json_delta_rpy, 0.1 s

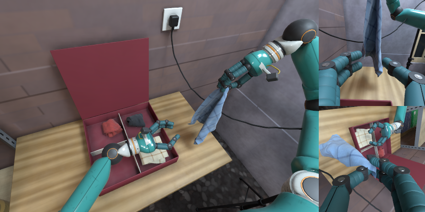R 461 -223 1111, 20 62 -76, 23 72 66, 0, tips 0 -4 146, 12 4 148, -12 3 148. L 477 -57 929, -11 -99 0, -99 11 0, 36, tips 0 27 145, 12 -26 147, -12 -26 147. Base. Camera 252 191 1447, 53 -39 -75, -51 -85 8

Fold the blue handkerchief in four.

{"right": {"position": {"x": -1.8, "y": 0.3, "z": 0.1}, "rotation": {"roll": 0.3, "pitch": -0.1, "yaw": 3.8}}, "left": {"position": {"x": -1.1, "y": -1.0, "z": -2.2}}}
